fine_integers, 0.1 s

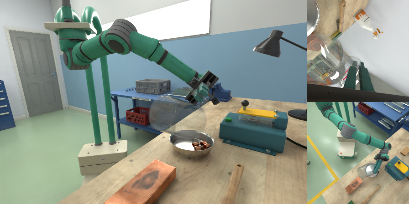R 643 496 208, 91 -42 1, 25 56 79, 9. Camera 1049 304 302, -96 13 -24, 14 99 -3
64263,49641,20780,9808,12260,3801,909

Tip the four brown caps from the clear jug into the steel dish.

64268,49618,20804,9779,12265,3776,0
